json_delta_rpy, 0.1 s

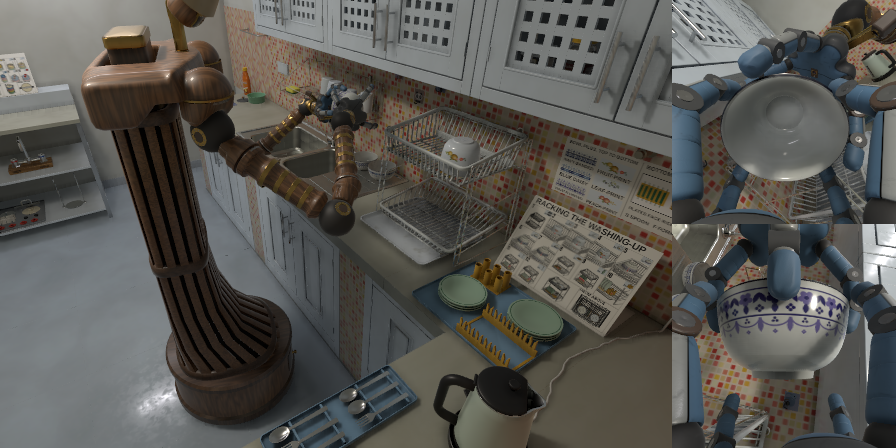R 663 112 466, 48 87 -12, 56 -20 80, 195, tips 0 -110 179, 110 0 179, 0 109 179, -110 0 179. L 640 158 455, 38 -91 19, -92 -38 0, 141, tips 0 81 179, 79 0 179, 1 -79 179, -80 0 179. Base. Camera 78 -1461 980, 25 80 -54, 95 -31 0

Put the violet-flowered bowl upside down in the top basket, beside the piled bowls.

{"right": {"position": {"x": 0.7, "y": 0.2, "z": 0.0}}, "left": {"position": {"x": 0.0, "y": 0.3, "z": 0.0}, "grip": 0.64}}
